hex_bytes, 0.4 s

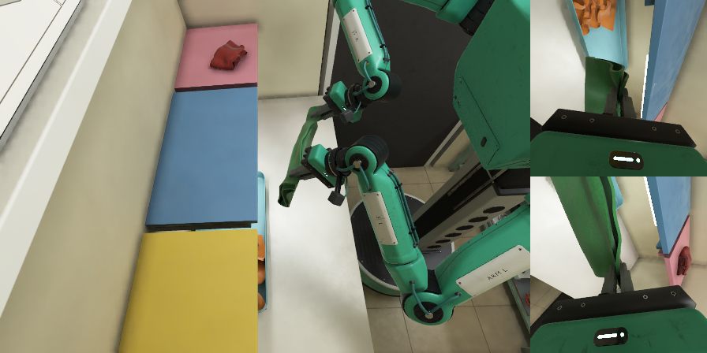R 104 639 573, -68 70 23, -63 -72 29, 8. L 32 640 371, -68 70 21, -65 -71 27, 7. Base. Camera 1027, -7 86 50, 100 8 0

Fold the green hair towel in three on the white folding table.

860B006947229246FDF0184CA355C17249156FAF02800800800
